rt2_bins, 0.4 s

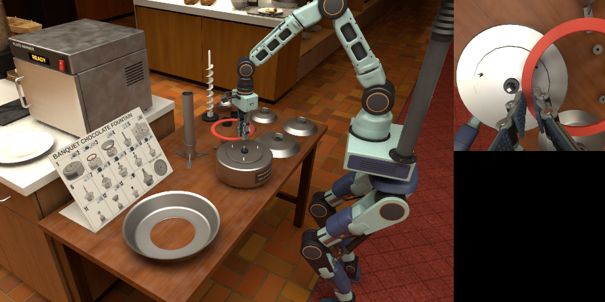R 499 73 172, 0 0 -100, 77 -64 -1, 13. Base. Camera 151 1313 923, 27 -80 -54, -95 -33 1

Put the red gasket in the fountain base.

0 94 163 128 128 128 128 242 128 128 128
